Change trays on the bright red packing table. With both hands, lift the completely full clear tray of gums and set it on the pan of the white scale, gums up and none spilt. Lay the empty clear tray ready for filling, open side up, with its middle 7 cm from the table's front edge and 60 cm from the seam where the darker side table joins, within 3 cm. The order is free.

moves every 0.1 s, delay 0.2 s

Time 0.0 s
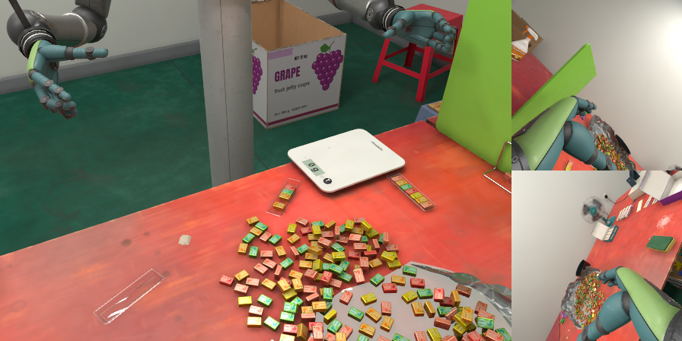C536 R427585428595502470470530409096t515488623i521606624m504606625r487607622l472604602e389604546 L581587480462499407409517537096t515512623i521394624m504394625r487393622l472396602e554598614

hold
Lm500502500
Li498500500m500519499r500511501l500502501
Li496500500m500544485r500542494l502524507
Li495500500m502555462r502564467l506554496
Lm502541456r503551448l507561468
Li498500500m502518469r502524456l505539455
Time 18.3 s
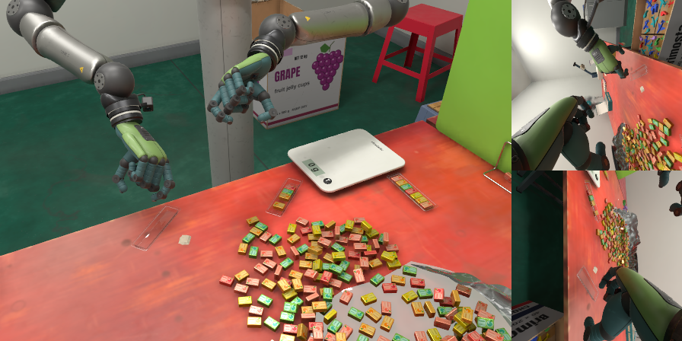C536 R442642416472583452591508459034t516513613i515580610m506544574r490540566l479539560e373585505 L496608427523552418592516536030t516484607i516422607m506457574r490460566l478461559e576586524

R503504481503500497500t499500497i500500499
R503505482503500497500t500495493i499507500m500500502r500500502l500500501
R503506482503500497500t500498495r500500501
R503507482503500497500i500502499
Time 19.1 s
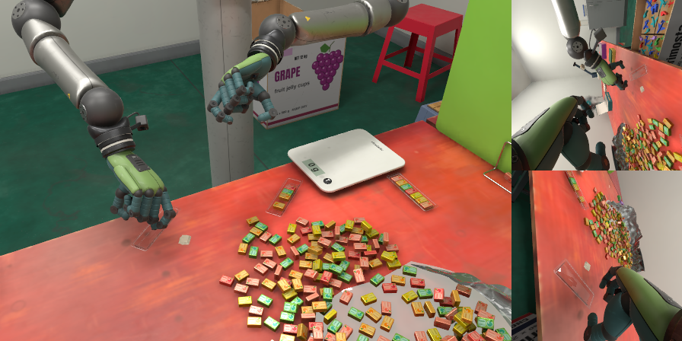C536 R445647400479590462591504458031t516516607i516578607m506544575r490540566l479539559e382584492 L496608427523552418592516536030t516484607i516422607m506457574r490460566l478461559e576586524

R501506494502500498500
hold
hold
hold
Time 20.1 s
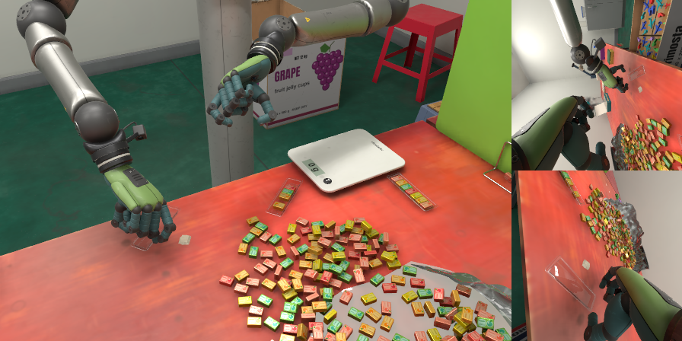C536 R446651397482592466591502458030t516516607i516578607m506544575r490540566l479539559e387583488 L495610426523552418593514535030t516484607i516422607m506457574r490460566l478461559e576586523

L489526493507507493500e485502491
L487529493508508493500e483502490
L485530494509510493500e480502490
L482530495509511494500e478502489
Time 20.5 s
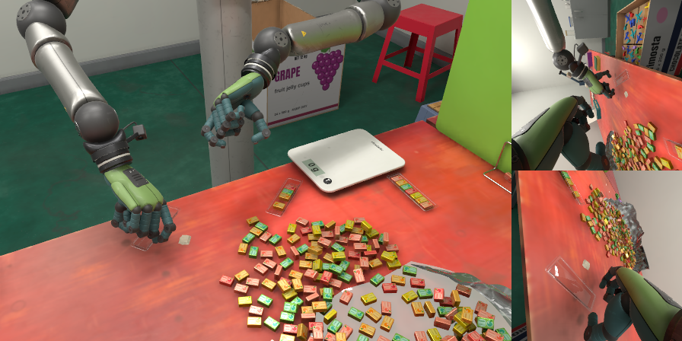C536 R446651397482592466591502458030t516516607i516578607m506544575r490540566l479539559e387583488 L492620424522558422596502528030t516484607i516422607m506457574r490460566l478461559e570587520

L480529495508512495500e477501489
L478527496507513496500e476500489
L477525496506513498500e475499489
L475522496505513500500e474499490
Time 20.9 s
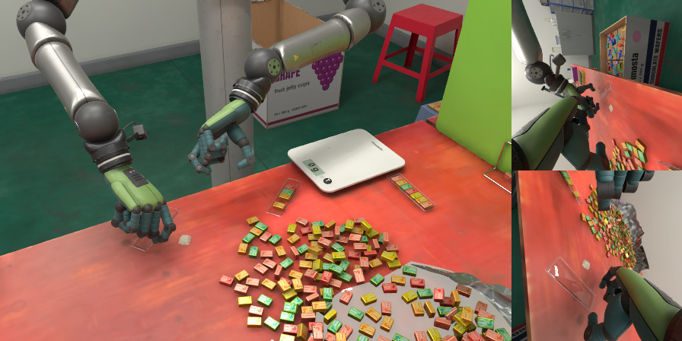C536 R446651397482592466591502458030t516516607i516578607m506544575r490540566l479539559e387583488 L484634421515566427599490511030t516484607i516422607m506457574r490460566l478461559e560588515

L474518497504513502500e474498490
L475515497503512503500e475497491
L476512496501510503500e476497492
L477510496500508504500
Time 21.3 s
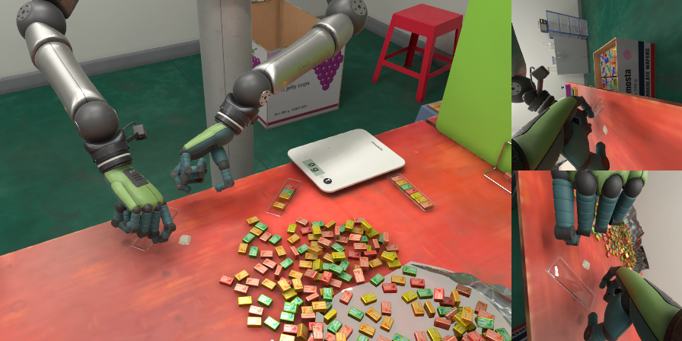C536 R446651397482592466591502458030t516516607i516578607m506544575r490540566l479539559e387583488 L472644420502572431599489491030t516484607i516422607m506457574r490460566l478461559e549588511

L480508497499506504500
L483506497498505504500e482497496
L485504496498504504500e484496496
L488502496498503503500e486496497
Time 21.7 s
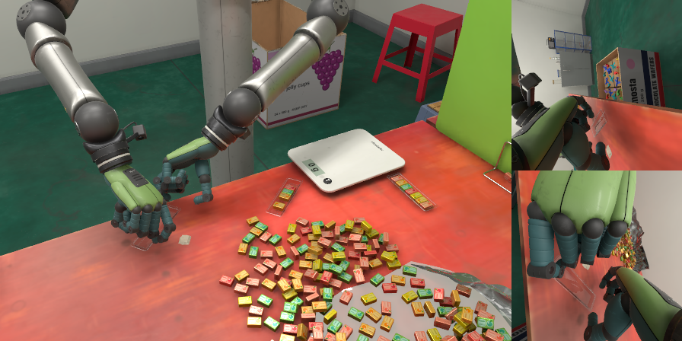C536 R446651397482592466591502458030t516516607i516578607m506544575r490540566l479539559e387583488 L462648418489572431598494479030t516484607i516422607m506457574r490460566l478461559e538587508

L490502497498502502500e489497498
L493502498498501501500e492498499
L496501499499501501500e495499499
hold
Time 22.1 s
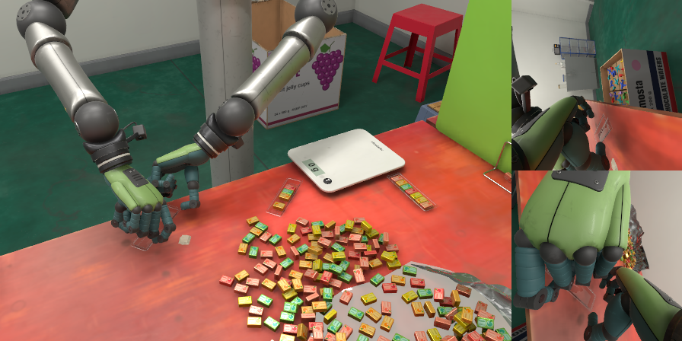C536 R446651397482592466591502458030t516516607i516578607m506544575r490540566l479539559e387583488 L456650416482569430597498474030t516484607i516422607m506457574r490460566l478461559e532585506

hold
hold
Le502497497
Le505493493
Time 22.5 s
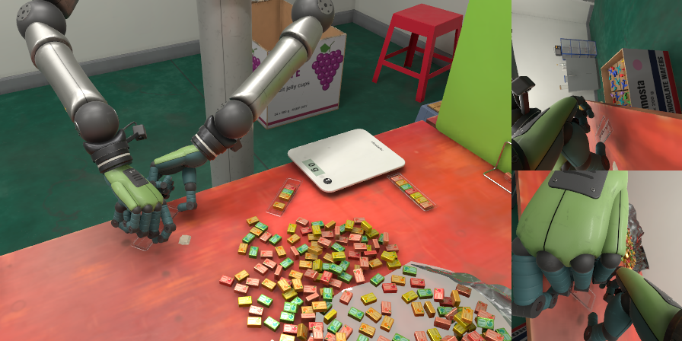C536 R446651397482592466591502458030t516516607i516578607m506544575r490540566l479539559e387583488 L455650416481568430596499473030t516484607i516422607m506457574r490460566l478461559e531585506

L500499499e506490491
L500500500e505490491
Le505490491
L500500500e504490492
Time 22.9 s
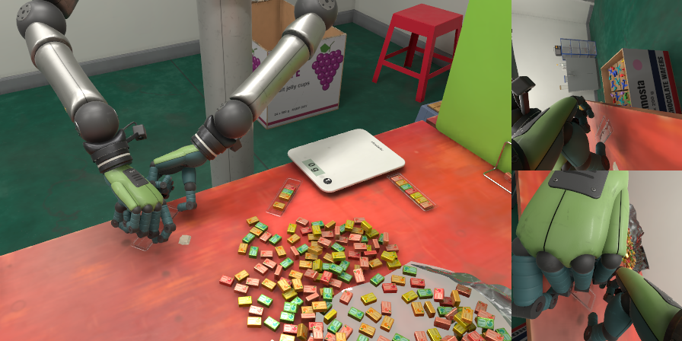C536 R446651397482592466591502458030t516516607i516578607m506544575r490540566l479539559e387583488 L455650416481568429596499473030t516484607i516422607m506457574r490460566l478461559e532582504

Le503490492
R500501499
R500503498 L500501500
R501505498 L500503500500499500500
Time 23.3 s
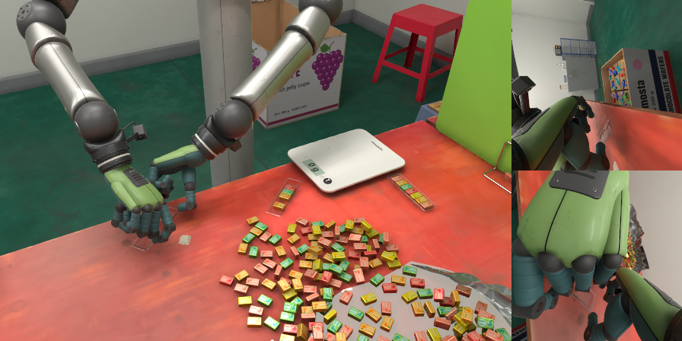C536 R446651397482592466591502458030t516516607i516578607m506544575r490540566l479539559e387583488 L455650416481568429596499473030t516484607i516422607m506457574r490460566l478461559e534577500

R501505498500499500500 L500503500
R500505498 L500503500
R500505498 L500503500
R500506499 L500504500
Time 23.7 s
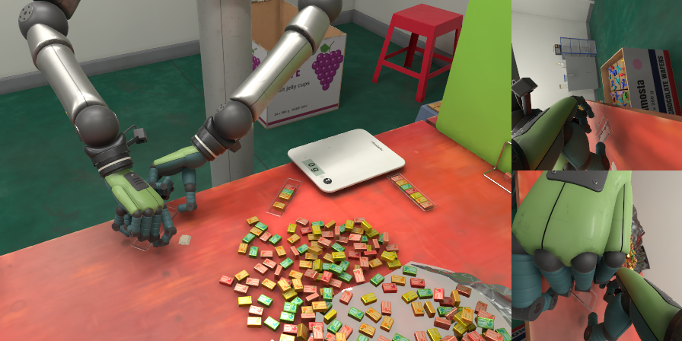C536 R446653396482592466591502458030t516516607i516578607m506544575r490540566l479539559e388584488 L455651416482568429597499474030t516484607i516422607m506457574r490460566l478461559e534578500

R500506500 L501505499
R500506500 L500506500
R500506500 L500506500
R500506500 L500506500
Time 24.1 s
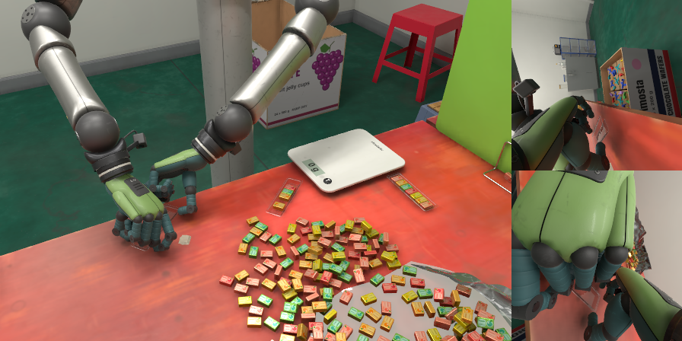C536 R446655395482592466591502458030t516516607i516578607m506544575r490540566l479539559e389584487 L455652416482568429597499474030t516484607i516422607m506457574r490460566l478461559e532579501

R501506501 L500506500
R500500500 L500499500
hold
R500500500
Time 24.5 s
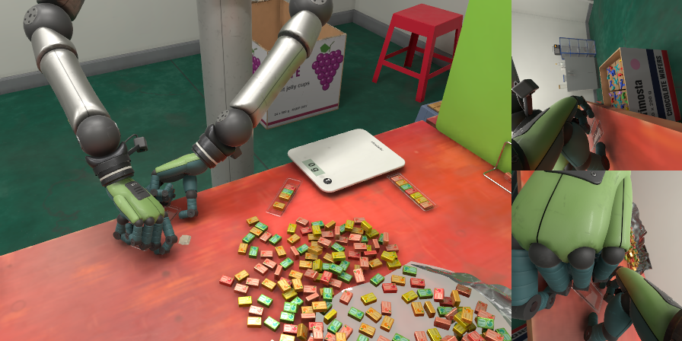C536 R446657395483592466591501458030t516516607i516578607m506544575r490540566l479539559e390585487 L455655416482568429597499474030t516484607i516422607m506457574r490460566l478461559e529580502

R500500501
hold
Ri500500501
hold
L500502500
L500505500
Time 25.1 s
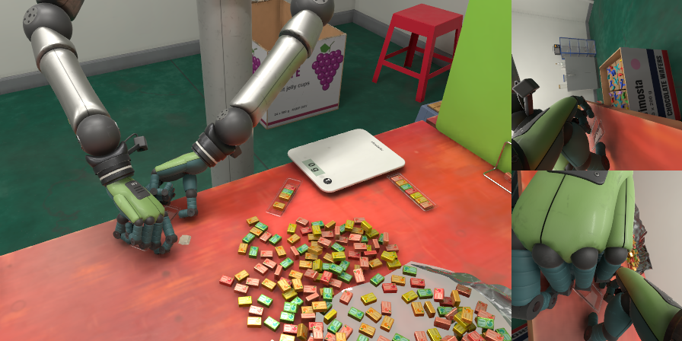C536 R446656395482592466591502458030t516516607i516578607m506544575r490540566l479539559e390585487 L455654416482568429597499474030t516484607i516422607m506457574r490460566l478461559e530580502

L500506500500499500500
L500506501
R500500500 L500500500
Li500500501
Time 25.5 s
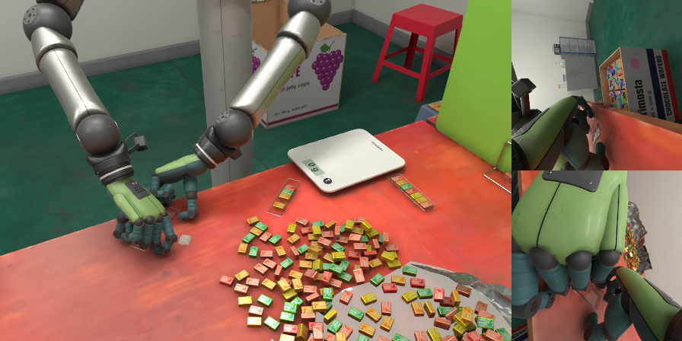C536 R446656395482592466591502458030t516516607i516578608m506544575r490540566l479539559e390585487 L455655416482568429597499475030t515484607i516422607m506457574r490460566l478461559e528580502

Lt502501500
L500500501
Ri499500499 L500500501500501500500
L500500500t502500500
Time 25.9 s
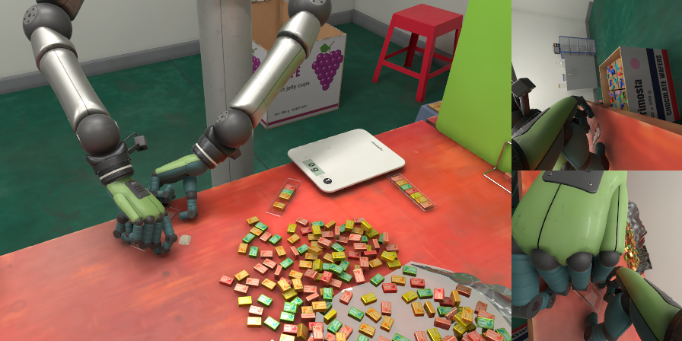C536 R446656396482592466591502458030t516516607i516578608m506544575r490540566l479539559e390585487 L456655416483568429597499475030t515484607i516422607m506457574r490460566l478461559e528580502

Rt501505500i501496500 Lt501495499i500505500
Rt501510499i501490500 Lt502490499i501510500
Rt501511499i501488500 Lt501488499i501512500
Rt501509500i501490500 Lt501490500i501507500
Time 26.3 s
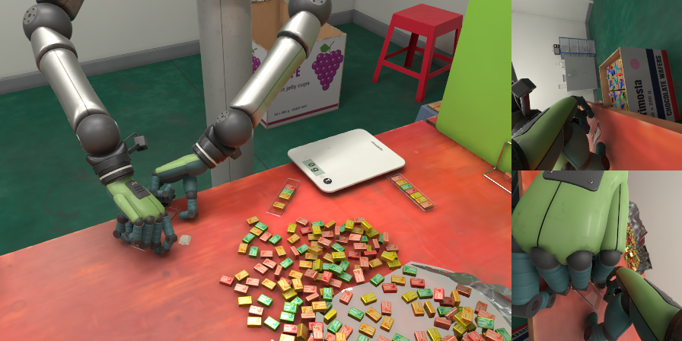C536 R446656396482592466591502458029t516517607i516578607m506544575r490540566l479539559e390585487 L456655416482568429597499474029t516484607i516423607m506457574r490460566l478461559e529580502

Ri500498500 Lt500495500i500502500
Rt500496500i500499499m500500499r500500499 Lt499505500i500501499r500500499
Ri500498499m500500497r500500497l500500497 Li501502499m500500497r500500497l501500498
Rt500497499i501495499l501500497 Lt500503499i500504499
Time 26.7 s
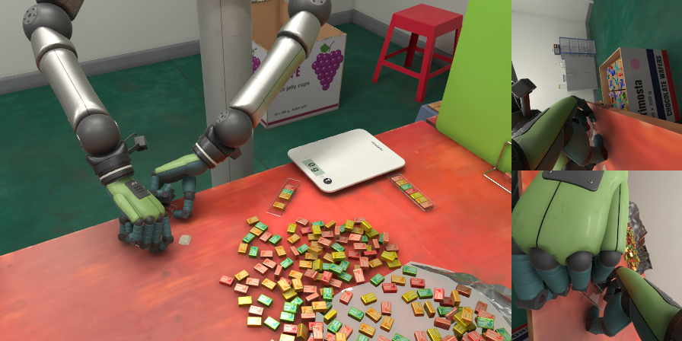C536 R446656395482592466591502458013t517527607i517567608m506544575r490540566l479539559e390585487 L455655416482568429597499474012t517472606i517432608m506457574r490460566l478461559e528580502

Rt500501499m500500497r500500497 Lm500500497r500500497l501500497
Rt500501500i500499501m500500502r500500502l500500502 Li500502500m500500497r500499498
Rl500500503 Li500502500r500499498l500499498
Rt500502500i500498500m500500501r500501502l500500502 Lt500499500
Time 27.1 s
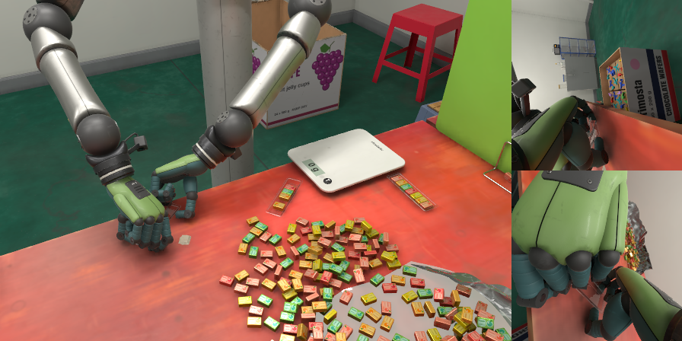C536 R446656395482592466591502458015t517524606i518564607m506544571r490540563l479539557e390585487 L455655416482568429597499474016t516476606i518435607m506457571r490460563l479461557e528580502

Ri500497498m500500497r500501498l500501498 Lr500499499
R500496500t500503499i500496498r500500497l501500497 L500496500i500502500
R500487500m500500497r500500497l501500497 L500487500
R501478501m500500497r500500497l500500498 L502477500t500499500
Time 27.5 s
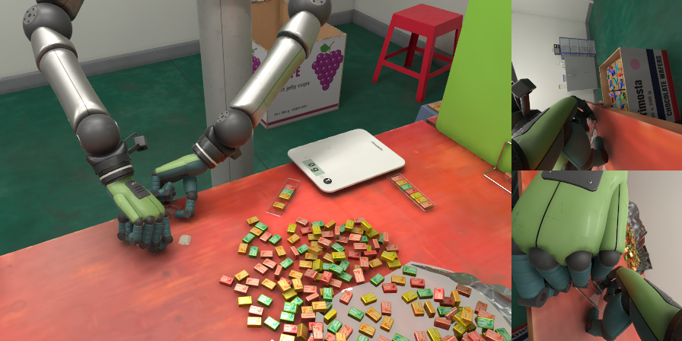C536 R446656395482592466591502458013t517525606i518564608m506544572r490540565l479539558e390585487 L455655416482568429597499474015t516476606i518436607m506457569r490459561l479460555e528580502

R503472502500501500500m500500497l500501498 L504471501t500498500i500502500
R508469505500503500500m500500497r500501498 L510469505500502500500
R515468510500505500500 L520468509500505500500
R524472516500507500500 L531472513500507501500i500503499
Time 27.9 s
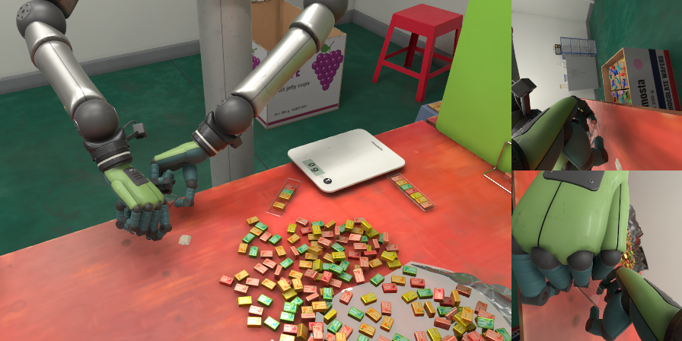C536 R447648396482592466591502458012t517526606i518563607m506544568r490540561l479540555e387582487 L456646416482568429597498474014t517475606i518436607m506457569r490459561l479460555e538575498

R532480520500508500500 L539480516500508501500
R538491522500508500500r499501499l500500499 L544492519500508500500m500500499r499500499
R538503523500508500500 L544504519500508500500t501498499i501504498l500500499
R534514521500508500500 L540515517500508500500m500499498r500500498
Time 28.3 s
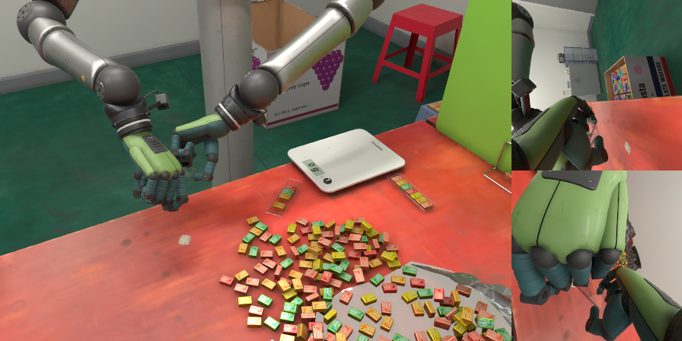C536 R457636402479592468586502450012t517526606i518563607m506544566r490541560l479540554e388584489 L469635422476568431594499466013t517474606i518436608m506457569r490459561l479460555e559569498

R528524517500507500500 L533525513500508500500t500498499l500500499e513518521
R518529512500506500500 L523530508500506500500t500499499i500503499r500499499
R509529507500504500500 L513530503500504500500
R504526503499502500500 L505527501m500500501r500500501
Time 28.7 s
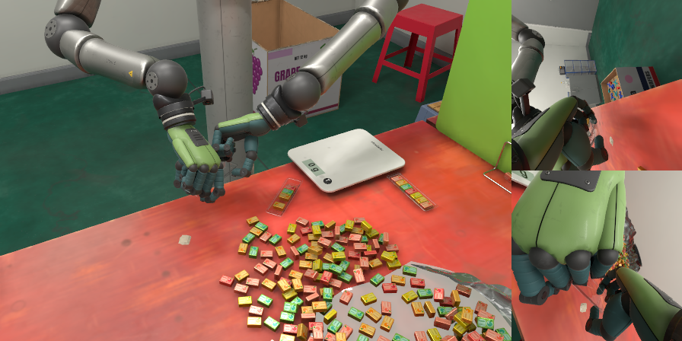C536 R471642412476592471580502440012t517526606i518563607m506544566r490542559l478541554e399593493 L485640430468568434589499455013t517474606i518436607m506456567r490459559l478460554e571575508

R502522501 L502521500500501500500l501500501
R501515501500500500500 L501514500
R500506500 L500507500
hold
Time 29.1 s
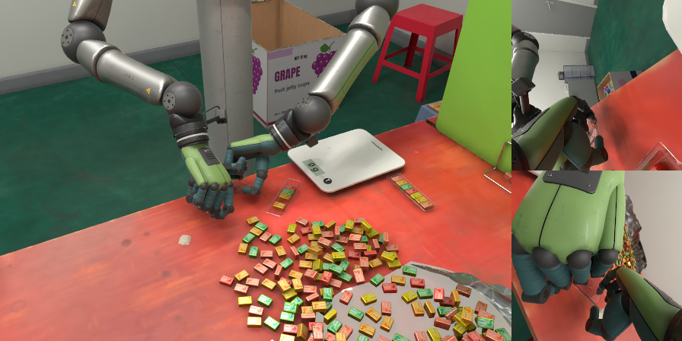C536 R474653414474592471577502437012t517526606i518563607m506544566r490542559l478541554e404597496 L488652431464568436587499451013t517474606i518436607m506456567r490459560l478460554e566582512

R500500500 L500500500
hold
R500501500 L500501500
R500503500 L500503500
R500505500 L500505500
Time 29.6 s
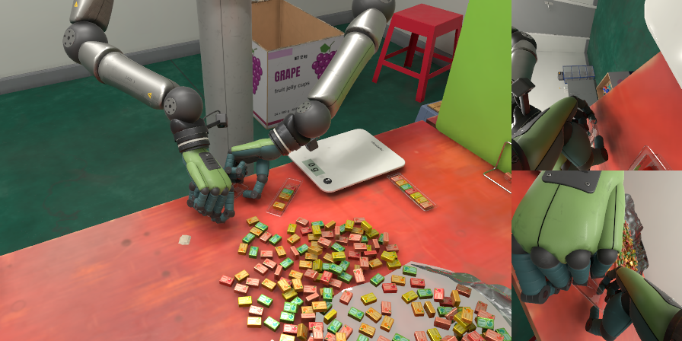C536 R474655414474592472577502437012t517526606i518563607m506544566r490542559l478541554e404597496 L489654431464568436587499451013t517474606i518436607m506456567r490459560l479460555e565583512

R500506500 L500506500
R500506500 L500506500
R500499500 L500500500
hold
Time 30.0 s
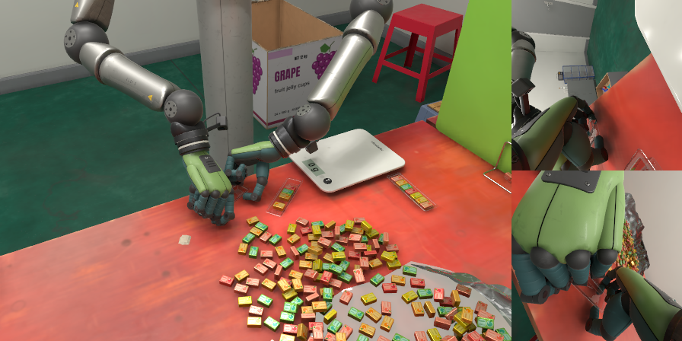C536 R474657414474592472577502436012t517526606i518563607m506544566r490542559l478541554e405598496 L488655431464568436587499451013t517474606i518436607m506456567r490459560l479460555e564584512

hold
hold
hold
hold
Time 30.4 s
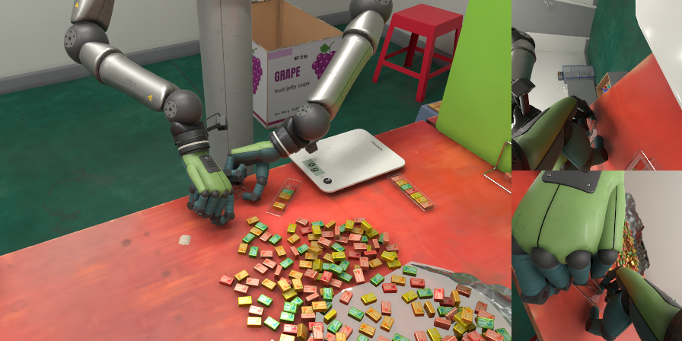C536 R474656414474592472577502437012t517526606i518563607m506544566r490542559l478541554e405598497 L488655431464568436587499451013t517474606i518436607m506456567r490459560l479460555e564584512

Rt500501500i501497499 Lt499500500i500502500
Ri500499500 L501500500t499500500i500501500
Rt500499500i500501500 Lt500501500i500499500
hold
Rt500497500i500502500 Lt501502500i500498500
Rt500497500i500502500 Lt500503500i500497500
